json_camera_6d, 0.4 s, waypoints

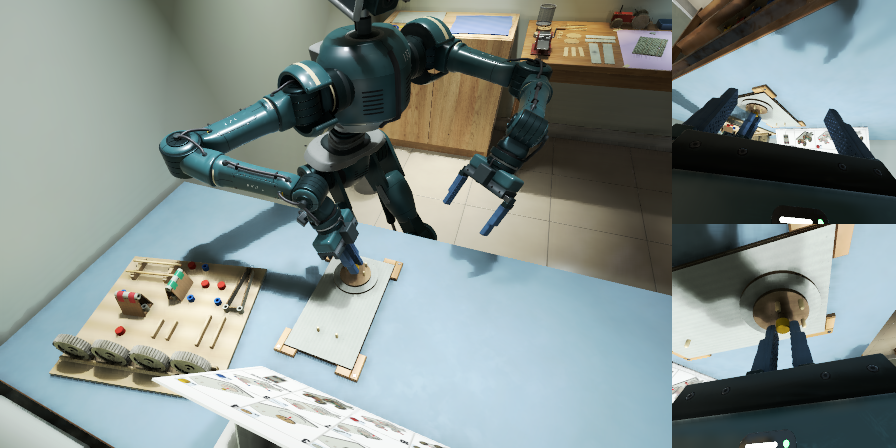R 43 92 852, 45 74 49, 40 -66 63, 16. L 290 -22 835, -43 80 41, 46 59 -67, 110. Base. Camera 712, -9 -72 -69
{"right": {"position": [0.043, 0.092, 0.852], "rotation": [-0.797, 0.092, 0.597, 0.398, -0.663, 0.634], "gripper": 0.016}, "left": {"position": [0.290, -0.022, 0.835], "rotation": [0.779, 0.101, 0.619, 0.456, 0.587, -0.669], "gripper": 0.110}, "base": [0.000, 0.000, 0.000]}

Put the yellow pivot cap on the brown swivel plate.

{"right": {"position": [0.043, 0.096, 0.856], "rotation": [-0.797, 0.092, 0.596, 0.398, -0.663, 0.634], "gripper": 0.000}, "left": {"position": [0.290, -0.023, 0.835], "rotation": [0.778, 0.098, 0.621, 0.460, 0.584, -0.669], "gripper": 0.110}, "base": [0.000, 0.000, 0.000]}
